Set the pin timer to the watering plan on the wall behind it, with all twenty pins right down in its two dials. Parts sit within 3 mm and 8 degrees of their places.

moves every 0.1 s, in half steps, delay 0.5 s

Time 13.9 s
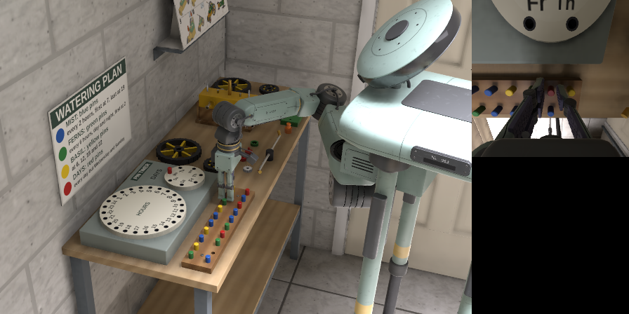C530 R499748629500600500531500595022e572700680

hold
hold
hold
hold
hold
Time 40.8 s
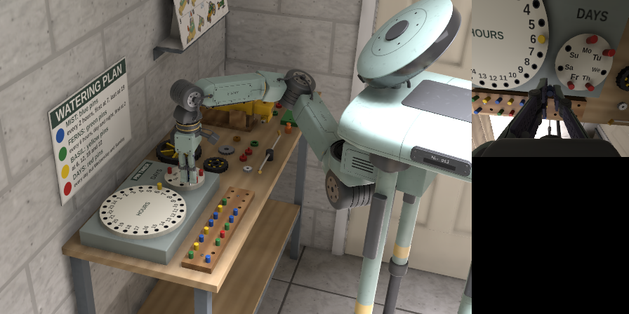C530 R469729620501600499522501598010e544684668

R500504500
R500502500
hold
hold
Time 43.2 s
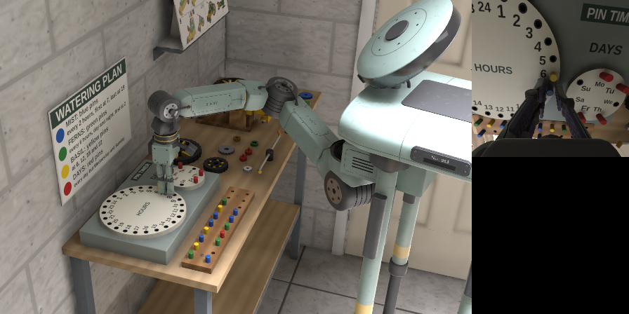C530 R457736619500600500522500598019e534689664

R587518482501504498500
R588518481498504499500
R588518481498504499500
R589522482498504499500
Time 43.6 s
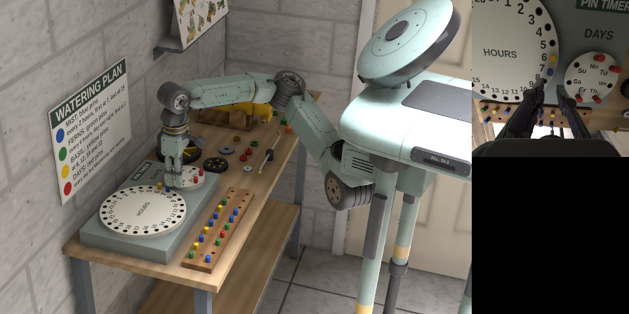C530 R465730617499600500524500597022e539684665

R587526482498504499500
R578534483498504499500e548508515
R566546485500504497500e541508514
R545552491
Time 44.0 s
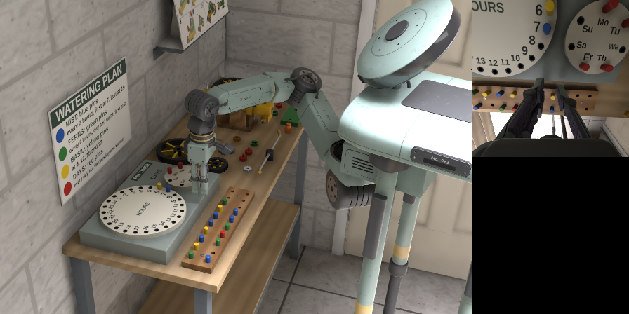C530 R483733613499600500526500596022e551683670

R520548496
R504534498
R500518500
R499508502
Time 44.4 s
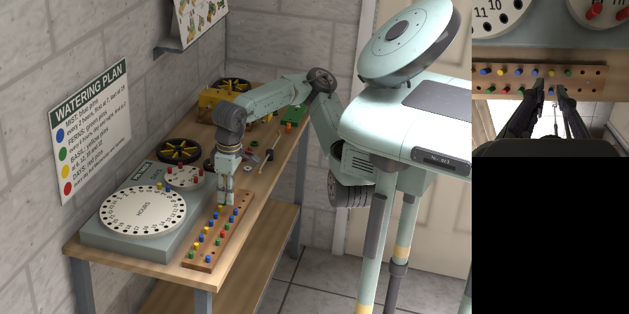C530 R501740609499600500529500596022e562685674

hold
hold
hold
R500500500500500500478
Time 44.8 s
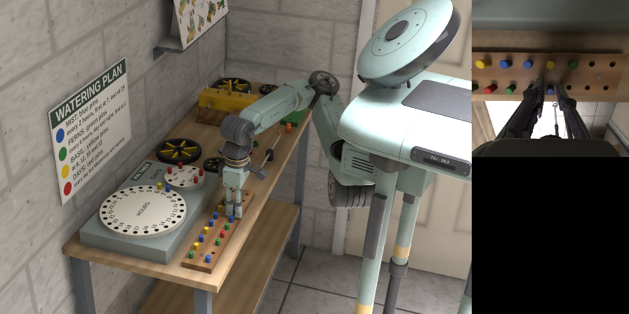C530 R505748608500600500530500595022e565688676

hold
hold
hold
hold
hold
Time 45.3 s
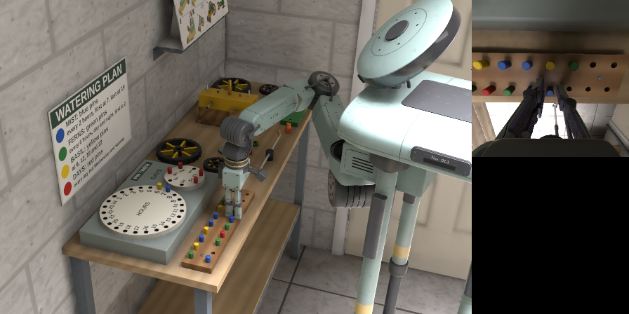C530 R505749608500600500530500595022e565689676

R500490500
R501476498
R494456498
R481440494
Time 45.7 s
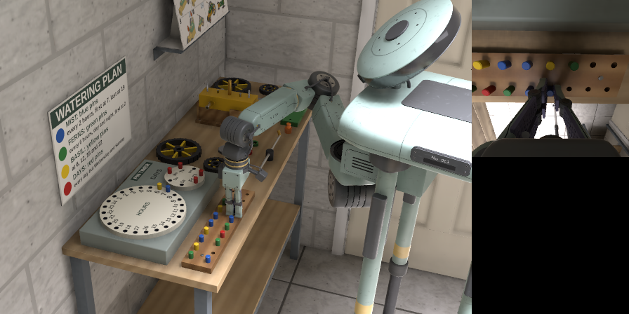C530 R505749609500600500530500595011e565689676

R462436486
R440444477
R426460473e421488472
R418474469e410510472
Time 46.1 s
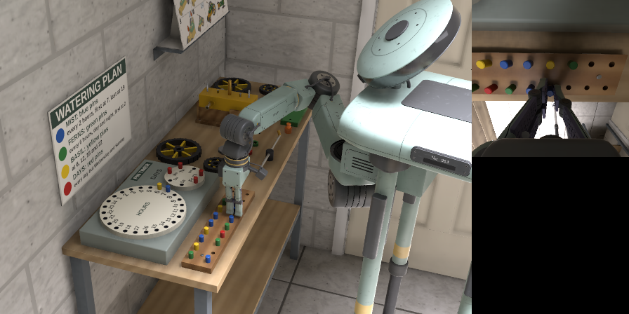C530 R505747608500600500530500595010e565688676

R414482468e414508468
R414486468
R420492470
R429504473
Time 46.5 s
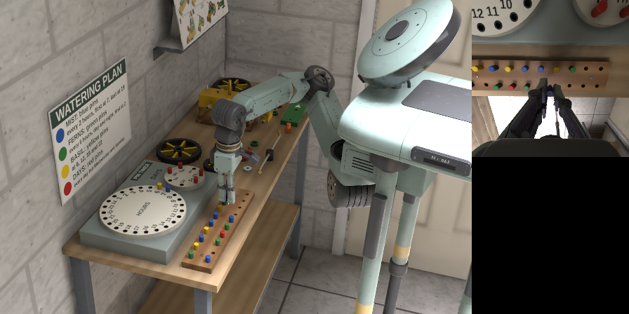C530 R497734606500600500530500595010e558682672

R448514481
R475520492
R496518499
R502510501
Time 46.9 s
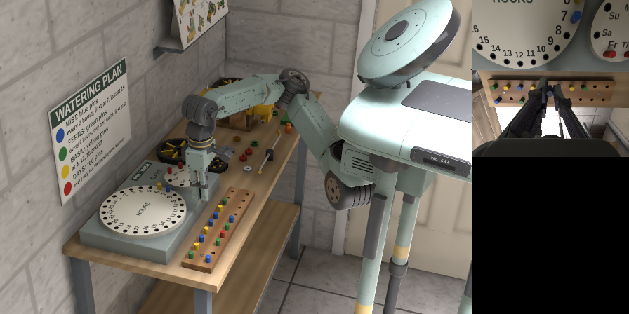C530 R479730599501600500530500595010e540682665

R502504501
hold
hold
hold
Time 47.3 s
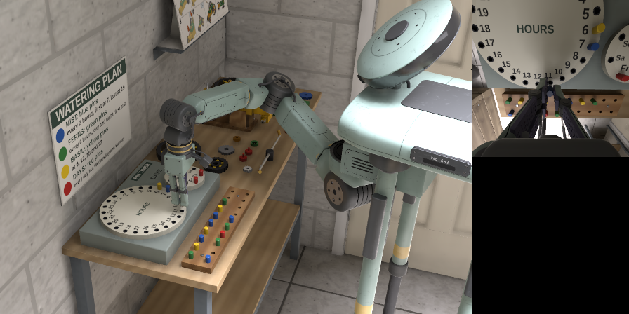C530 R468732595501600500530500595010e531683659

R499502502
R499506502
R500512500
R500516500
R500518500
R500518500
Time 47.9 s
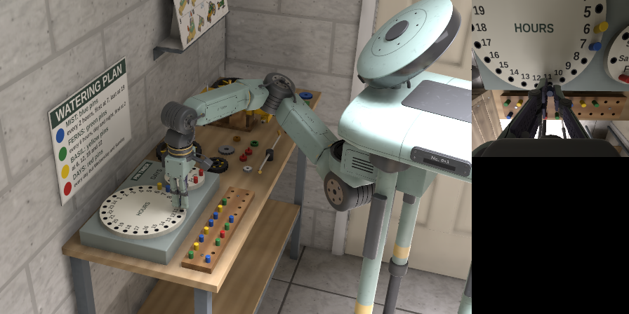C530 R469733595500600500530500595010e531684660

hold
hold
R500500500
hold
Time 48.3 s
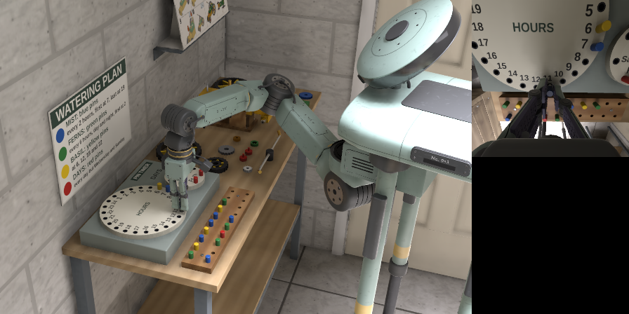C530 R469735595500600500530500595010e531685660

R500500500500500500510
R500500500500500500507
hold
hold
R500498500500500500504
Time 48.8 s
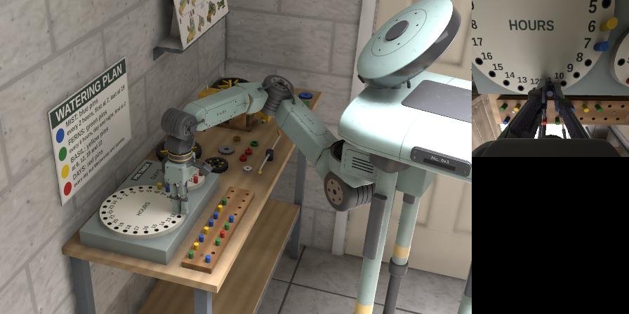C530 R469738595500600500530500595010e531686660

R500482500
R503466500
R521456497
R544458495
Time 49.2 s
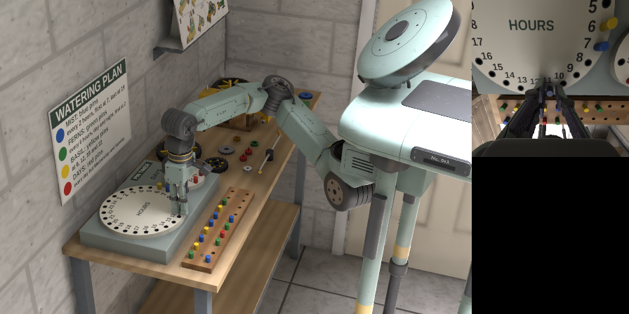C530 R469738595500600500530500595017e531686660

R570484492
R593516488
R598540487
R596548487
